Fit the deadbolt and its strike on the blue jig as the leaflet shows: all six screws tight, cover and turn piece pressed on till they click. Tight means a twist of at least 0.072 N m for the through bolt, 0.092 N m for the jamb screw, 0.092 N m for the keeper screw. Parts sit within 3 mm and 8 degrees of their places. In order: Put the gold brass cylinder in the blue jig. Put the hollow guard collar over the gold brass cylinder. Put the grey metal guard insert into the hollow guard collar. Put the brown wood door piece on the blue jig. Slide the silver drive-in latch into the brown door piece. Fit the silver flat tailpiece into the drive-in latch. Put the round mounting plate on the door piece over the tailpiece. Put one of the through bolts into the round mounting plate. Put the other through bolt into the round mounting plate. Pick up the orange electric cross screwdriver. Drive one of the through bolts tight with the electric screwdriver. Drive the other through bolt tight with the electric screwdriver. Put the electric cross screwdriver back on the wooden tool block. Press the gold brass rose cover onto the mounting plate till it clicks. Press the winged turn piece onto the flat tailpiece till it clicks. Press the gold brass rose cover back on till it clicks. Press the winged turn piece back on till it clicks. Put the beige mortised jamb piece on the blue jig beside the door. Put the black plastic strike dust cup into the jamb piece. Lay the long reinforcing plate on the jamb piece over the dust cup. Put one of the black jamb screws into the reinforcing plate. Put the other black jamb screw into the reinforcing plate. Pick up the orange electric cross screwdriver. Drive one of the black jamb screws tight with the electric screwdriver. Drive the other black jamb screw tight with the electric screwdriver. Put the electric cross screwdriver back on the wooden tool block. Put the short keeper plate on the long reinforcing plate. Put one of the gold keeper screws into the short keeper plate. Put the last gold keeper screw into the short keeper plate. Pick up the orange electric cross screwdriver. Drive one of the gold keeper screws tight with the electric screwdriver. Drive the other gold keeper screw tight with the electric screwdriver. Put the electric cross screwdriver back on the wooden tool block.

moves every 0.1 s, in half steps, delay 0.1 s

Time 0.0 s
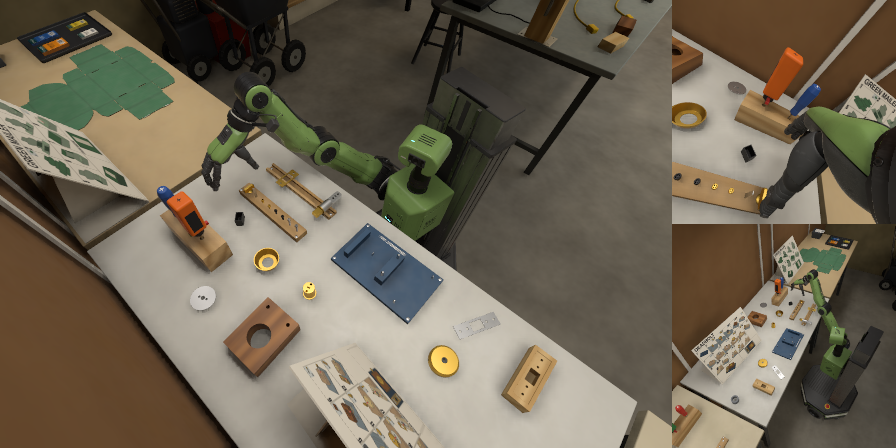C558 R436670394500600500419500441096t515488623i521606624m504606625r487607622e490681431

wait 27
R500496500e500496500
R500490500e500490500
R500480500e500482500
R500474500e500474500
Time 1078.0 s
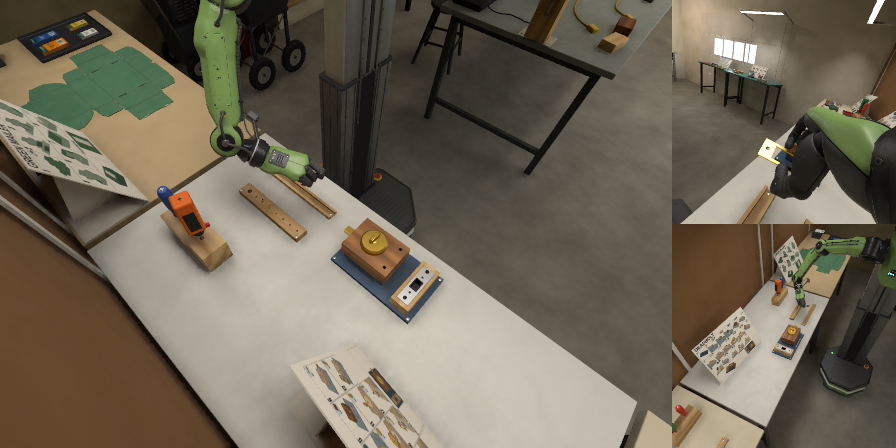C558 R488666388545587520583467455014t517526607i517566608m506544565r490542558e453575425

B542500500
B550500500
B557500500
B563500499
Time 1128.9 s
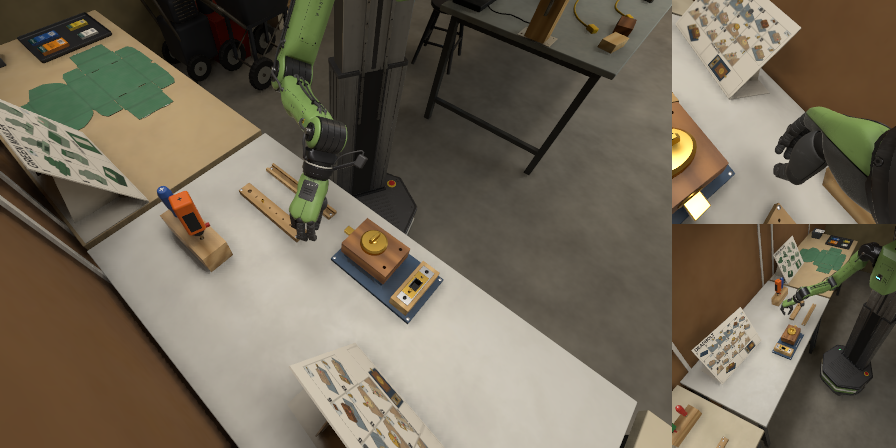C558 R485672356498600495455495411013t515533624i524561626m507561625r490540566e470634450

R438516568501526502500
R439520566501526502500
R439524566500526500500
R441528565500526500500
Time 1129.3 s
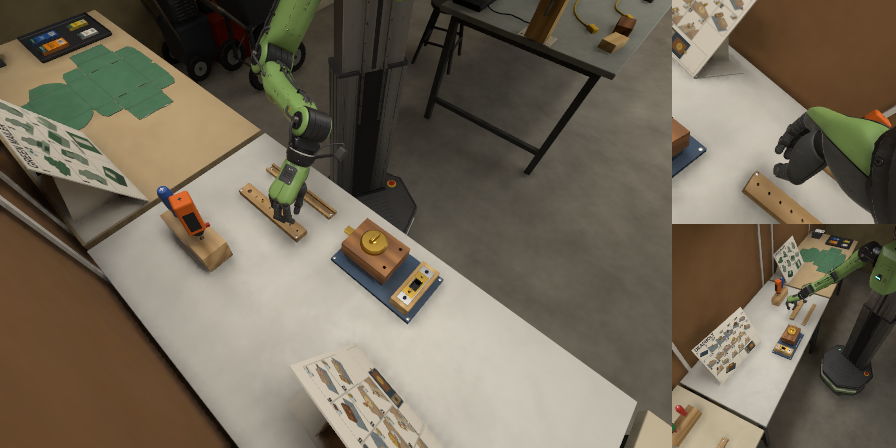C558 R472676370497600495439495421013t515533624i524561626m507561625r490540566e457630460

R441530565502526499500
R443532564503524501500
R444532562501522502500
R449532556500520500500
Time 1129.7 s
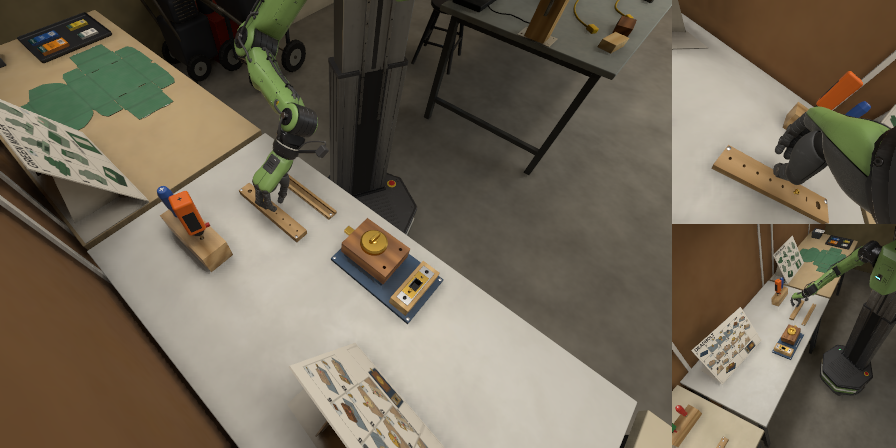C558 R460683383496600496426495432013t515533624i524561626m507561625r490540566e447624469

R455530550500518500500
R466522538500514500500
R476516529
R485512517
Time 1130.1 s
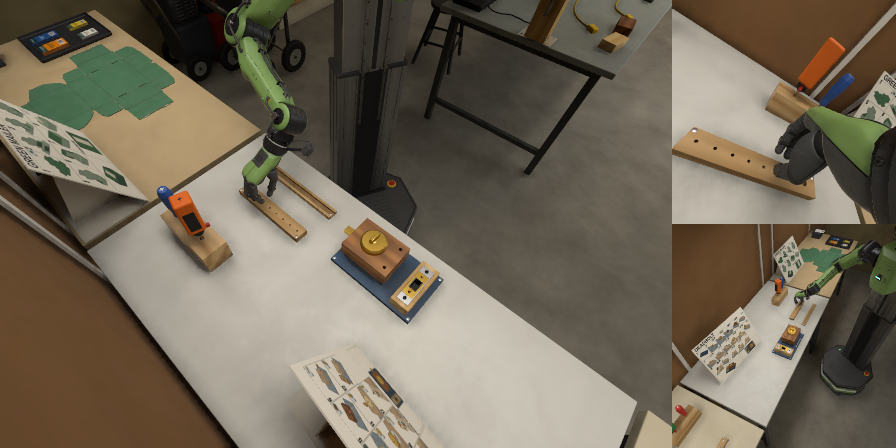C558 R452688392496600496420495440013t515533624i524561626m507561625r490540566e443620474

R490510509
R495506504501496502500
R499502503501494502500
R500502500500494500500
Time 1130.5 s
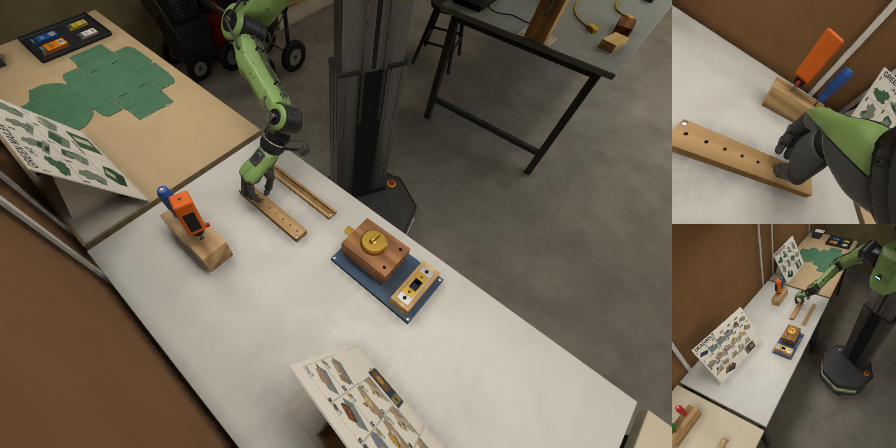C558 R450689393496600497422495438013t515533624i524561626m507561625r490540566e441619475

R500502500500494500500
R500502500500494500500
R500502500500492500500
R500502500500492500500
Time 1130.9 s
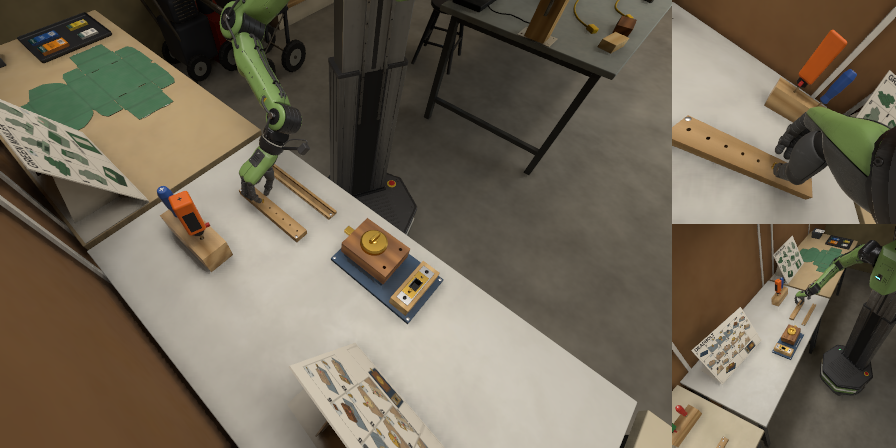C558 R450689393496600496424495435013t515533624i524561626m507561625r490540566e441618475

R500502500500494500500
R500502500500494500500
R499502503500494500500
R501502502500494500500
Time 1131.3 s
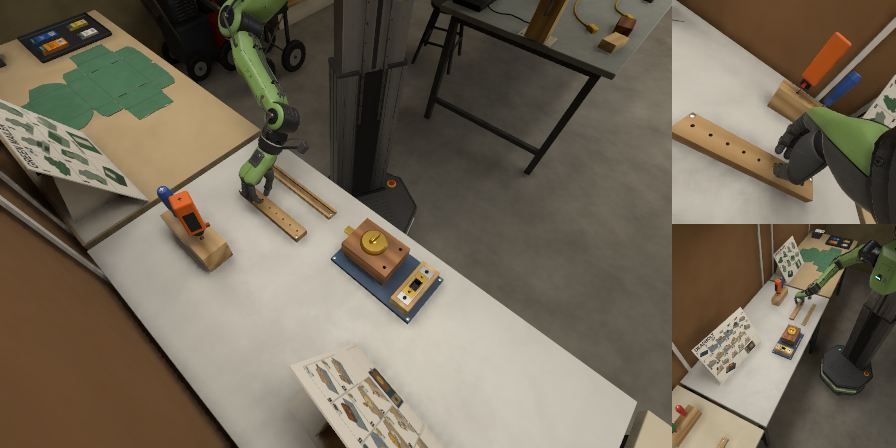C558 R450690393496600496428495431013t515533624i524561626m507561625r490540566e440617476

R501502502500494500500
R500502500500492500500
R500504500500492500500
R500504500500494500500
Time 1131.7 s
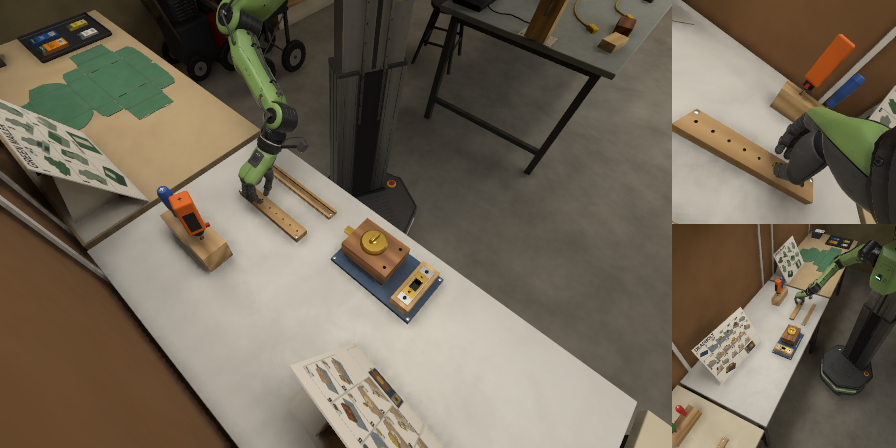C558 R450691393496600496431495427013t515533624i524561626m507561625r490540566e439616476

R501502502500494500500
R501502502500494500500
R501502502500494500500
R500502500500494500500
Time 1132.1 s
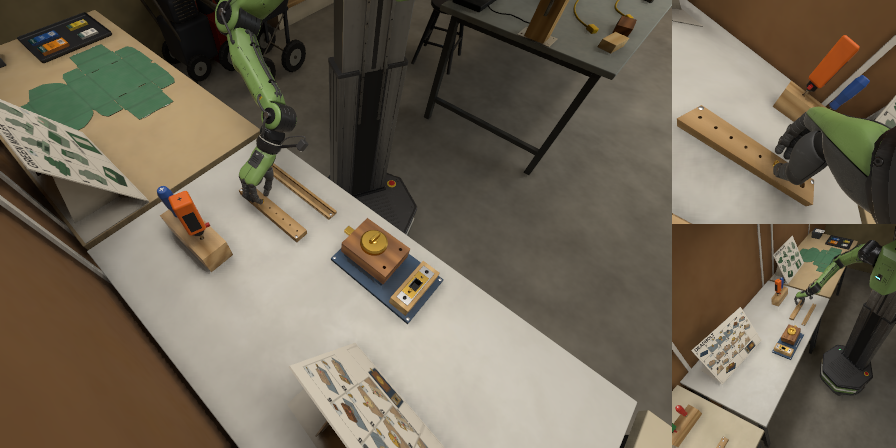C558 R450691394497600496434495425013t515533624i524561626m507561625r490540566e438615476

R500502500500492500500
R500504500500492500500
R500504500500494500500
R500504500500494500500
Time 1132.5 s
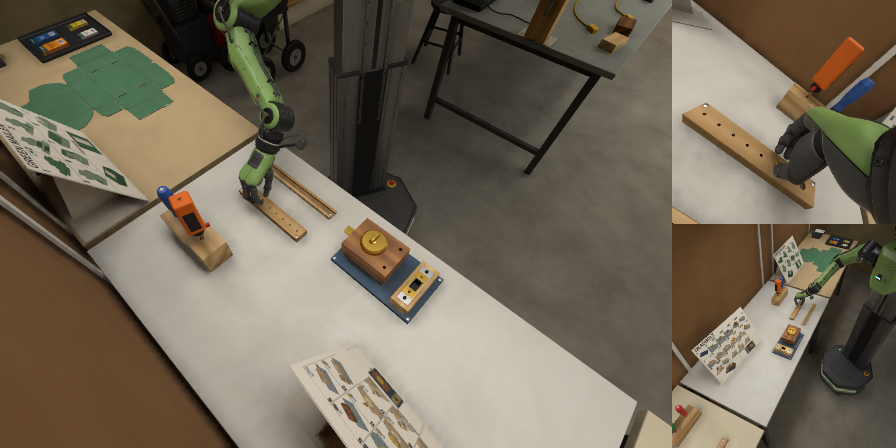C558 R450692394497600496438495421013t515533624i524561626m507561625r490540566e438614477

R500502500500494500500
R500502500500494500500
R500504500500494500500
R501504502500494500500
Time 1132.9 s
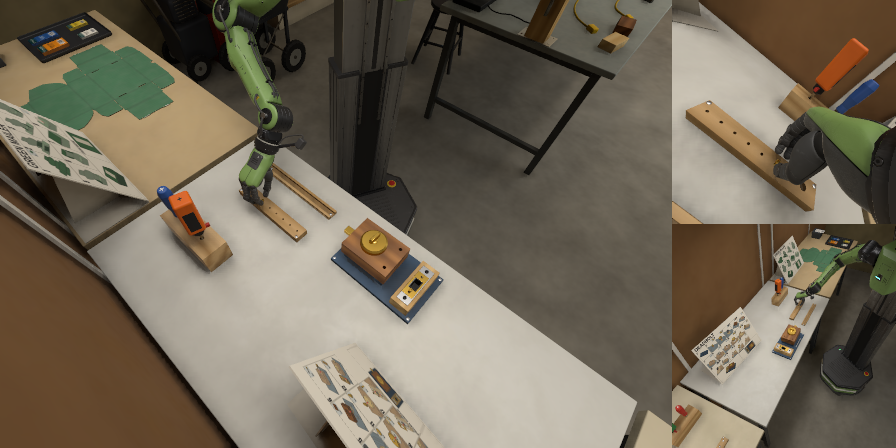C558 R450693394497600496442495419013t515533624i524561626m507561625r490540566e437614477

R501504502500494500500
R500504500500492500500
R500504500500492500500
R500504500500494500500
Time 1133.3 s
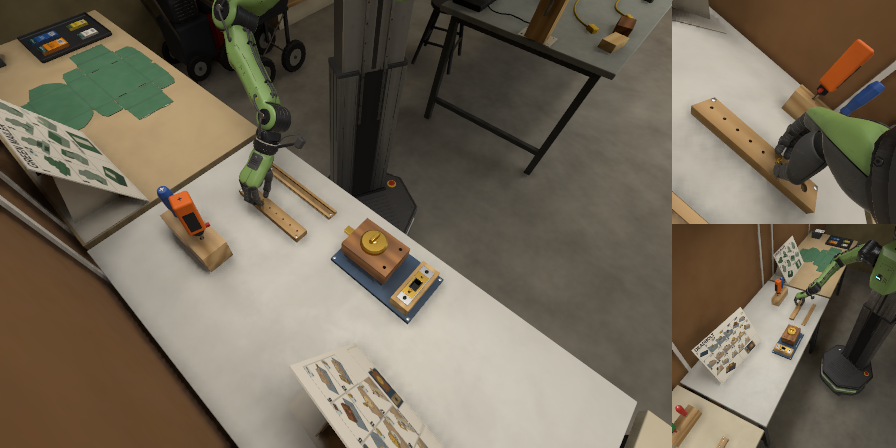C558 R450694394497600496446495416013t515533624i524561626m507561625r490540566e437613477

R500504500500494500500
R501504502500494500500
R501502502500494500500
R500502500
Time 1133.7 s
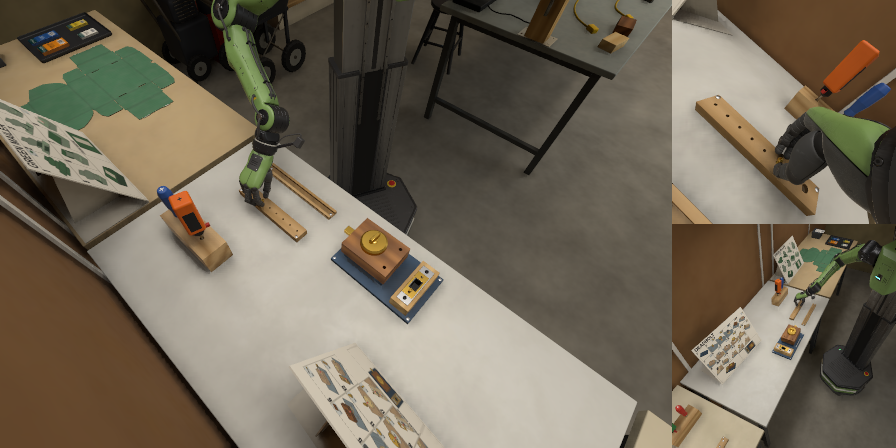C558 R450694394497600496450495414013t515533624i524561626m507561625r490540566e437613478

hold
R500500500
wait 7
R500502500
R500504500e498504501
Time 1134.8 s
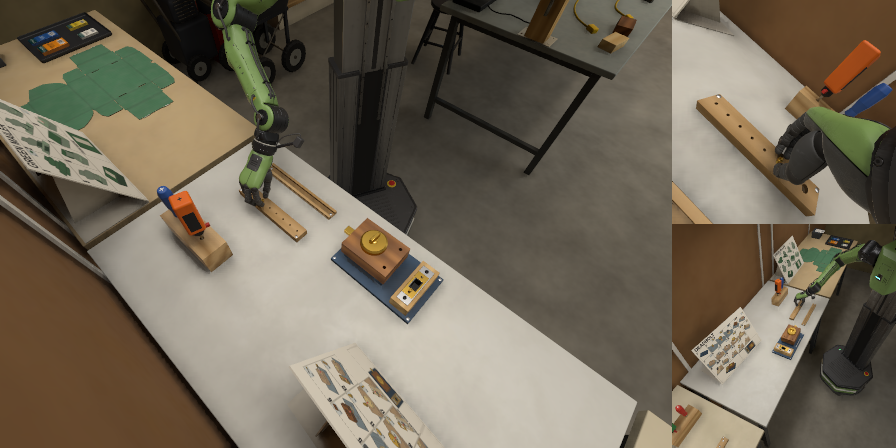C558 R450695394497600496450495413013t515533624i524561626m507561625r490540566e437613478

R500506500
hold
R500502500
Rt501498501
hold
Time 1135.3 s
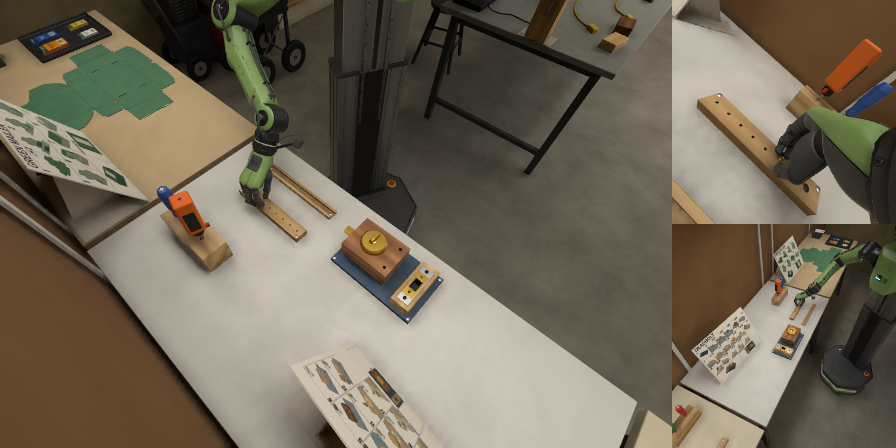C558 R450695394497600496450495413012t515534624i524561626m507561625r490540566e437613478

Rt501499501i500498500m500499500
Rt501504501i500494500m500495500
Rt500504500i500494500m500495500
Rt501505500i499493500m500494500
Rt501506500i499494500m500494500
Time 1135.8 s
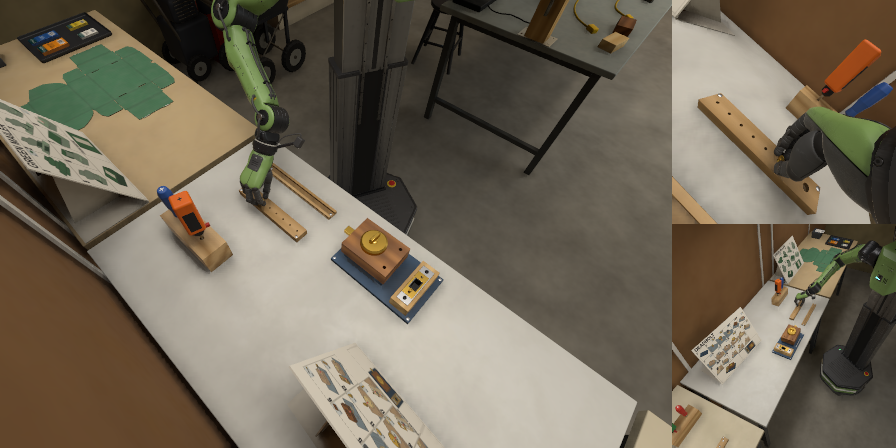C558 R450695394497600496450495413006t514536625i524556626m507558626r490540566e436613478

Rm500499499
Rt501503499i500496499m500498499
Rt501505498i499496498m499497498r500500499
Rr500500498
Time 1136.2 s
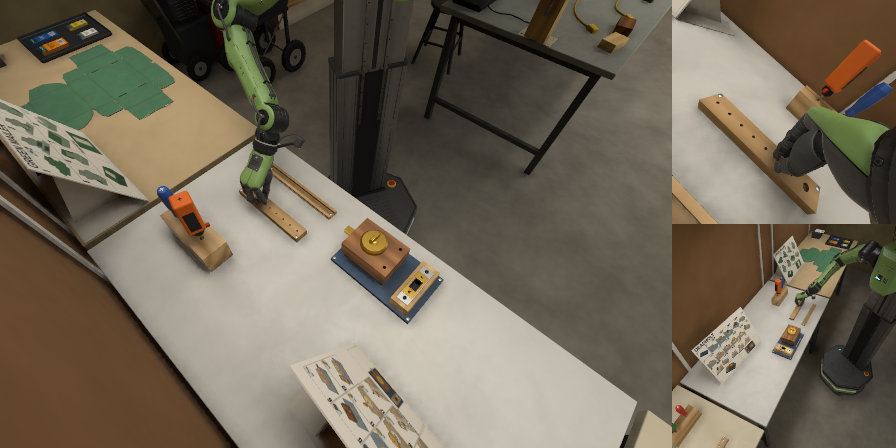C558 R450695394497600496450495413001t514538625i524553626m507556626r490540566e436613478

Rt501506498i499496499m500495499r500500497
R497500497500502500500
R497494497500506500500
R499490496500512500500
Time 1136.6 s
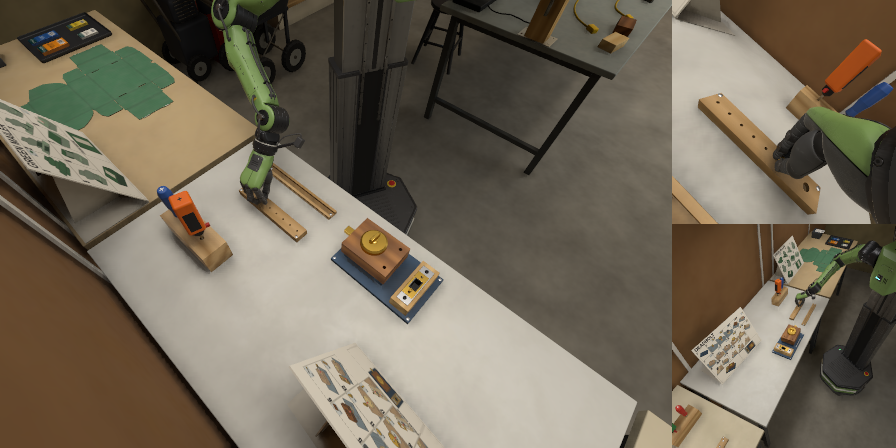C558 R450695394497600496449495414000t515539625i524551626m507554626r490540563e436613478

R499486498500518500500t500505499r500501499
R500486500500524500500
R500486500500528500500
R502486499500532500500
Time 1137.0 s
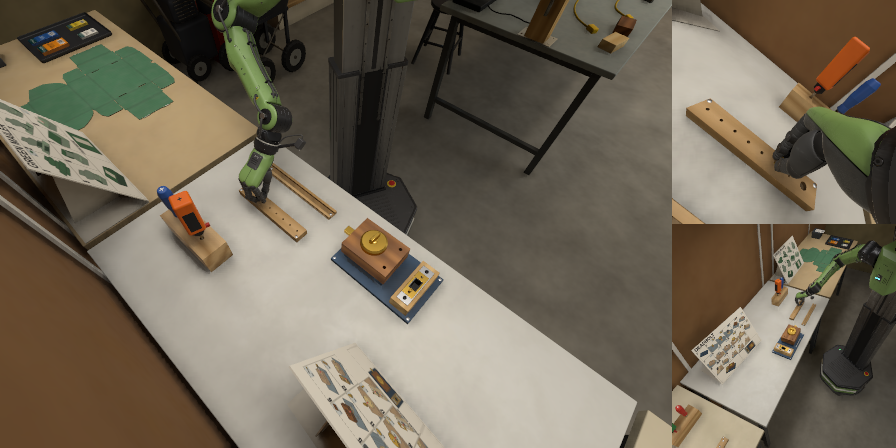C558 R450693394497600496440495420000t515538625i524550626m507553626r490541562e437614477

R502486499500534500500
R502490499500528500500
hold
hold
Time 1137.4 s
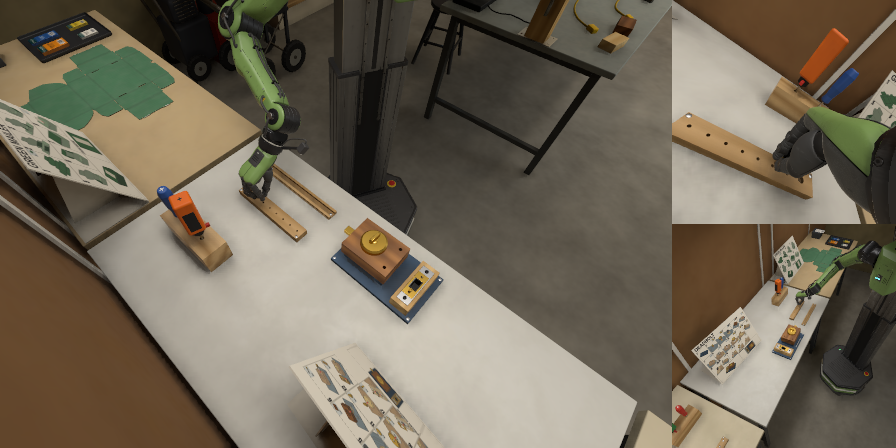C558 R450690394496600496424495436000t515539625i524550626m507553626r490541562e440618475

hold
hold
hold
hold
hold
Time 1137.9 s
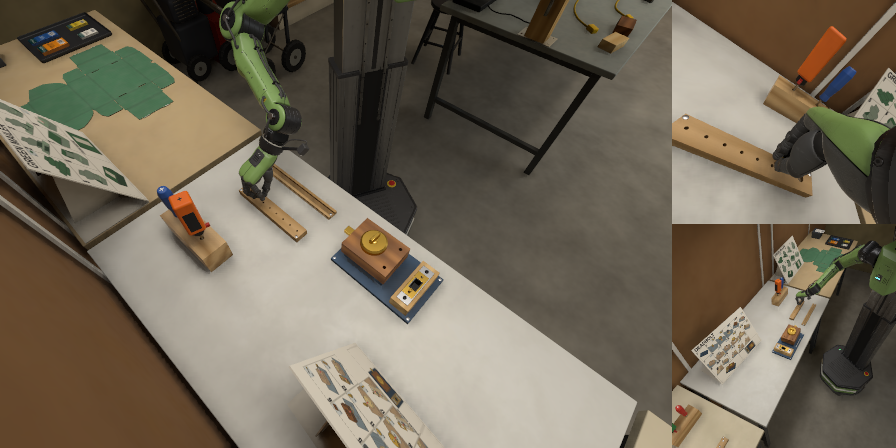C558 R450690394496600496423495437000t515539625i524550626m507553626r490541562e441618475

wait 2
R507496496500498500500
R515490489500496500500t499505498i500498499
R527484481500492500500
R540478475500486500500i500499500
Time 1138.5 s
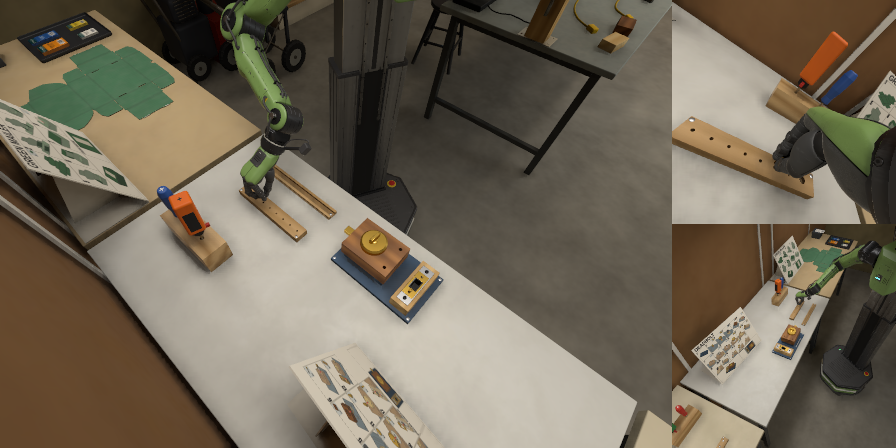C558 R452689393496600496424495435000t514539625i524549625m507553626r490541562e441619475

R554472470502482499500t501505499
R562466470502480499500t502504499
R570464469502478499500i499500500
R575464472502476499500r500500501
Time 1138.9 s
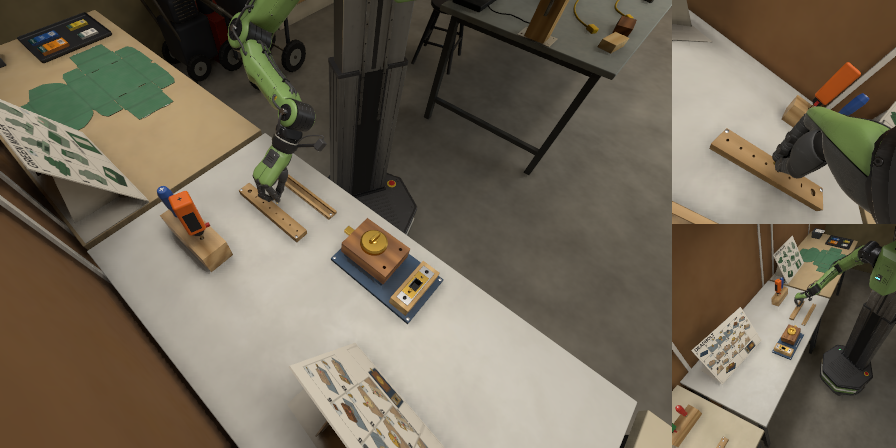C558 R465682386497600497435495424000t515539625i524549625m507554626r490541562e447625471

R580466475501472497500
R581468478501472497500
R581470483501470497500
R581472485499470498500
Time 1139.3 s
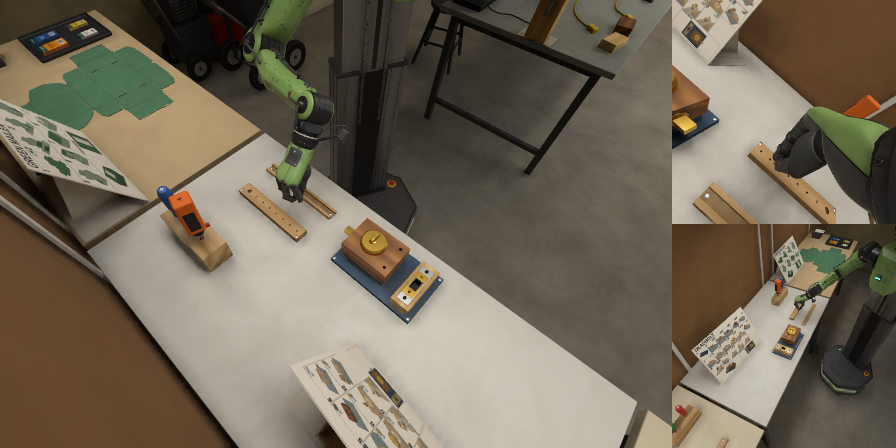C558 R482675381498600497451497413000t515539625i523549625m507554626r490541563e456632468

R584474486499468498500
R584478486501468497500
R584484486501470497500
R584486486501470497500
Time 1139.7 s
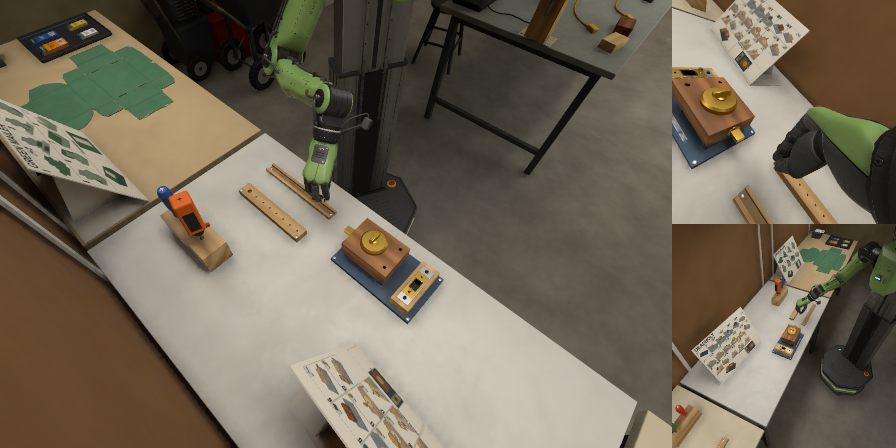C558 R499670378500600498472498404000t515539624i523549625m507554626r490541563e469639466

R586490487501470497500
R588492487501468497500
R586496481499470498500t500503499
R584500475499470498500
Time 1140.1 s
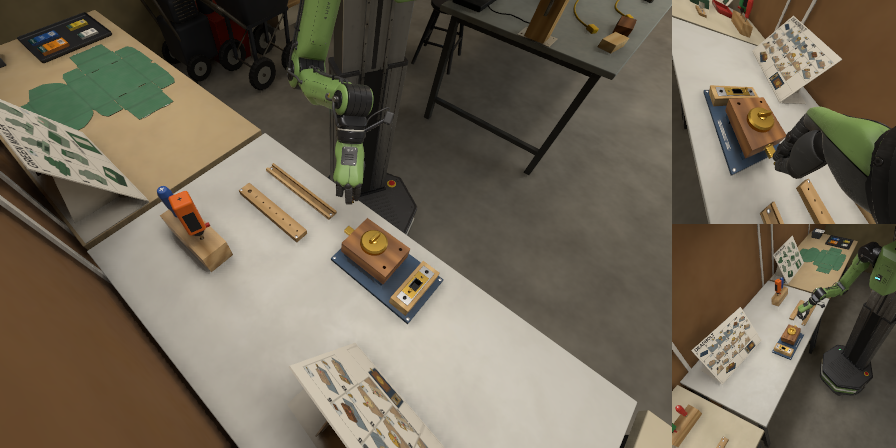C558 R514668376502600499491499400000t515539624i523549625m507554626r490541563e481643464

R586502473499472498500
R585502469499474498500
R580500460499476498500
R577500451500478500500
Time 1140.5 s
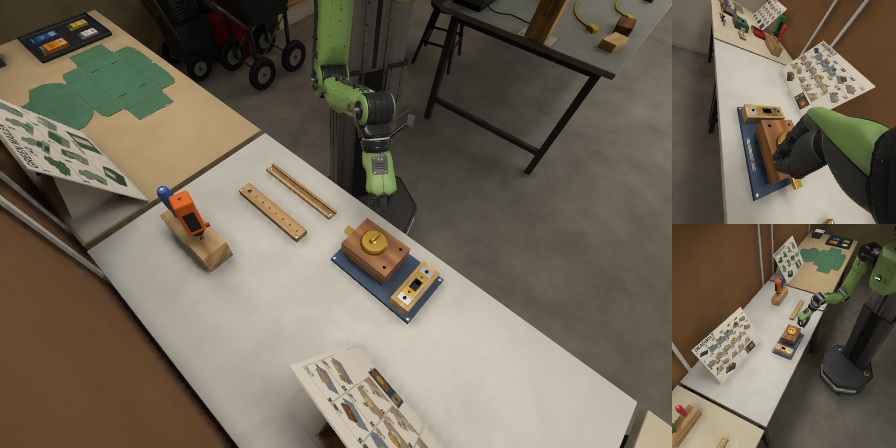C558 R533668368503600499513499401000t514539624i523548625m507554626r490541563e501645457

R572504443500480500500
R567510441499484498500
R558516438499488498500
R548518434499492498500
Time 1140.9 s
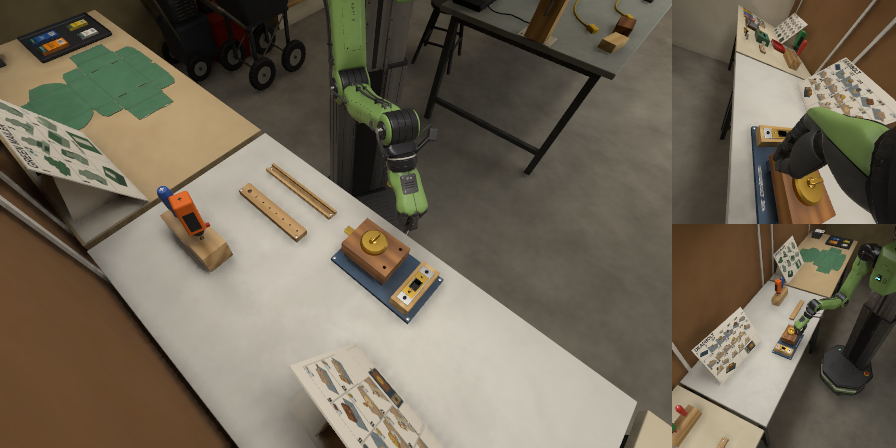C558 R546670358503600500524499403000t514539624i523548625m507554626r490541563e511642448

R536524430
R525530427
R514534433
R507534443500502500500
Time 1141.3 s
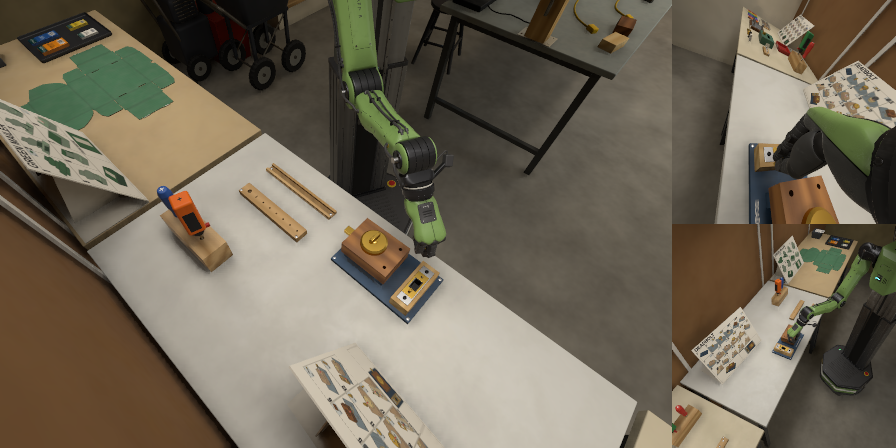C558 R553675343503600500527499404000t514539624i523548625m507554626r490541563e518636436

R499528456500504500500
R496522468497504499500
R494520481
R494518489
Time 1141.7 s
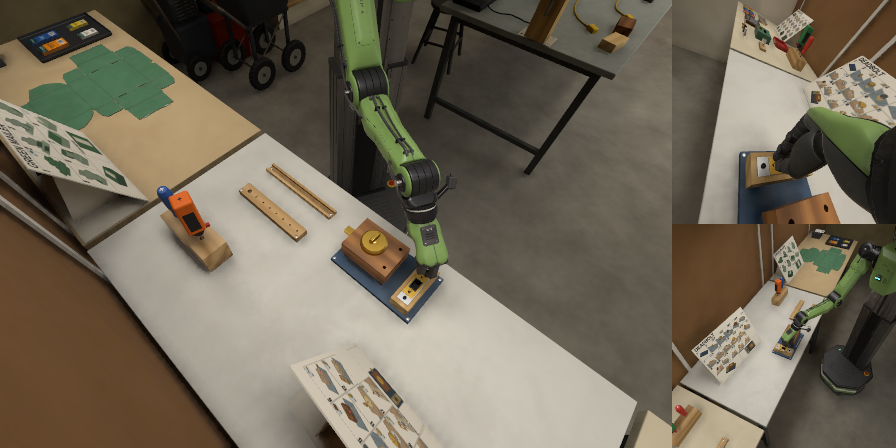C558 R554682334503600499525499403000t514539624i523548625m507554626r490541563e520630426

R496516495500502500500
R497514497
hold
hold
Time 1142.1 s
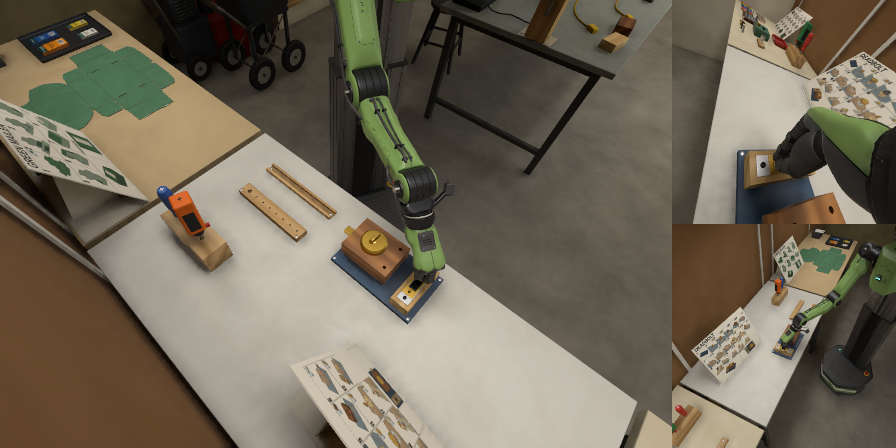C558 R553684334503600500524499403000t514539624i523548625m507554626r490541563e520629426

R500500500
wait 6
R502500499
R501500497
R501502497
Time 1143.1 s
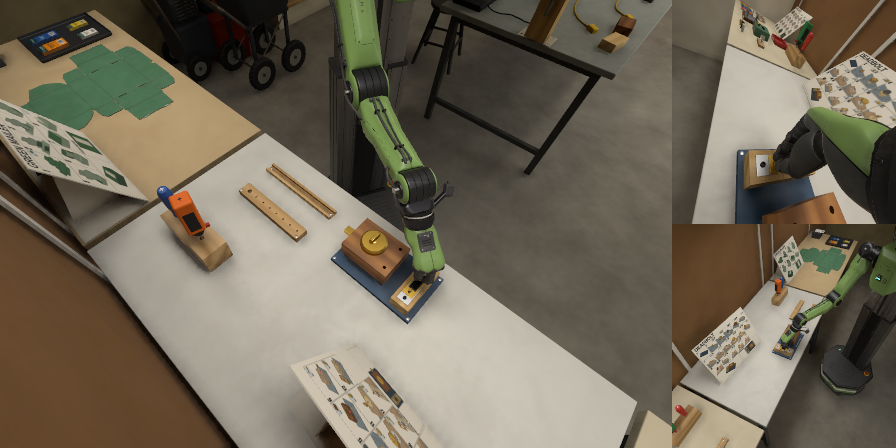C558 R553685333503600500524499403000t514539624i523548625m507554626r490541563e520629425

hold
R500502500
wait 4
R500502500
hold
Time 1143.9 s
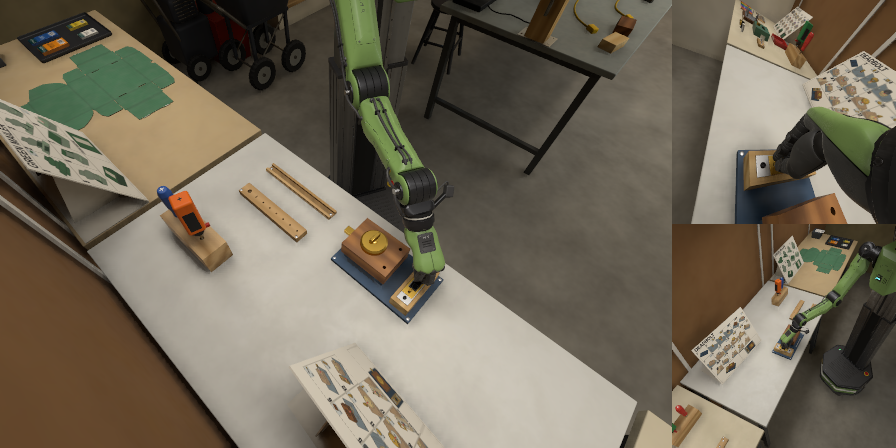C558 R553685333503600499524499403000t514539624i523548625m507554626r490541563e520629425

R500502500
R500502500
hold
R502502499
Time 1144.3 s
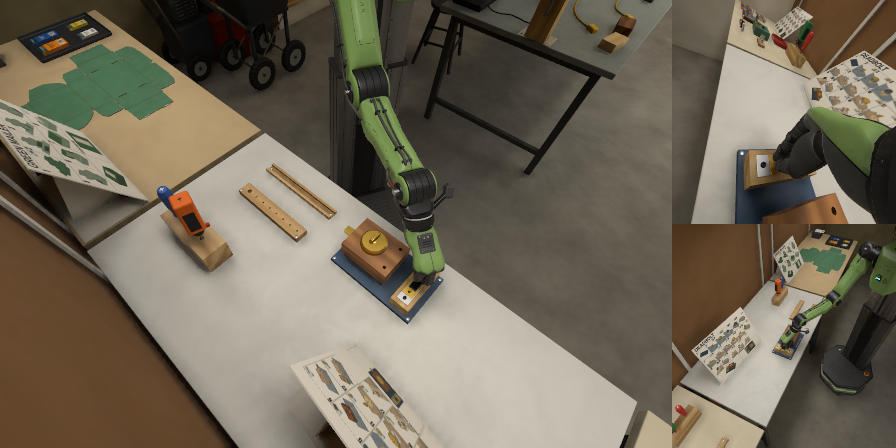C558 R553686333503600500524499403000t514539624i523548625m507554626r490541563e520629425

hold
hold
hold
R503500501
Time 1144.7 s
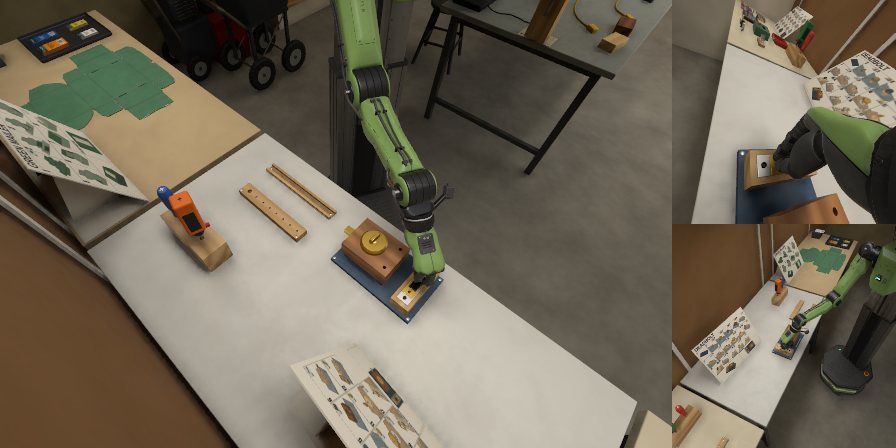C558 R553686333503600500524499403000t514539624i523548625m507554626r490541563e520628425

hold
hold
R500502500
hold
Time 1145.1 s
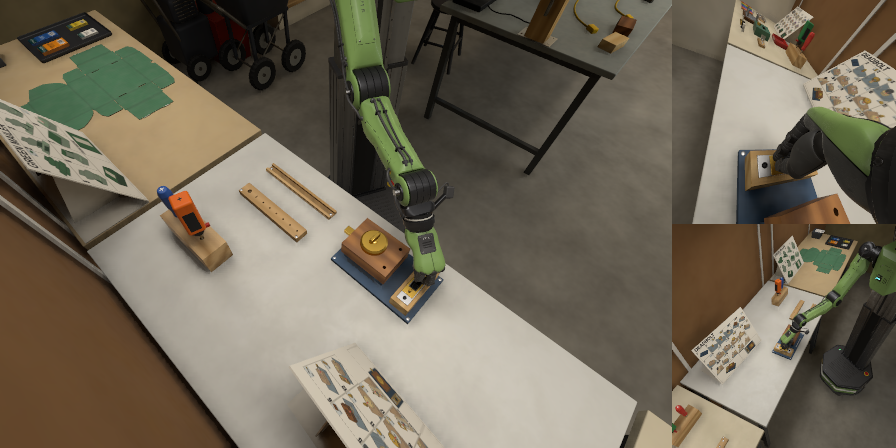C558 R553686333504600500524499403000t514539624i523548625m507554626r490541563e520628425

hold
R502500499
R502502499
hold
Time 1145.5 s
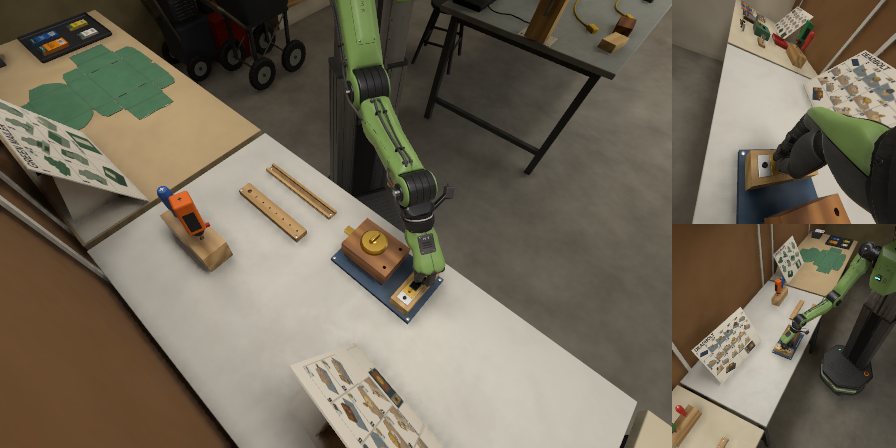C558 R553686333504600500524499403000t514539624i523548625m507554626r490541563e520628425

hold
hold
hold
R498502501
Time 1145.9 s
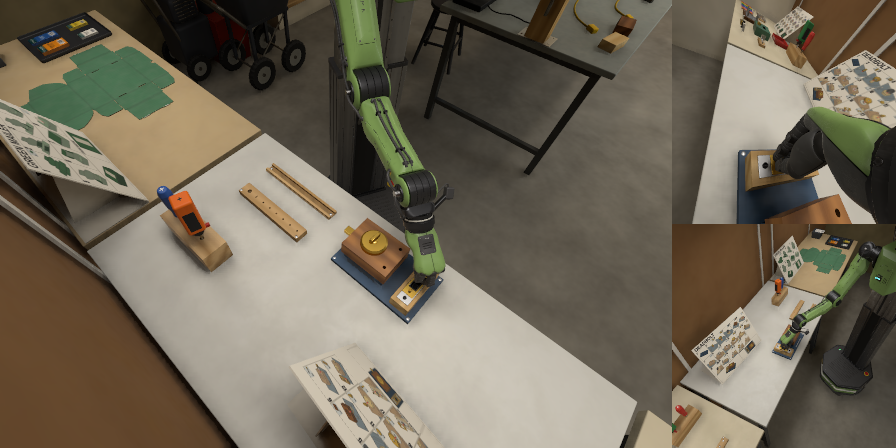C558 R554686333504600500524499403000t514539624i523548625m507554626r490541563e520628425

hold
hold
hold
R501502502
hold
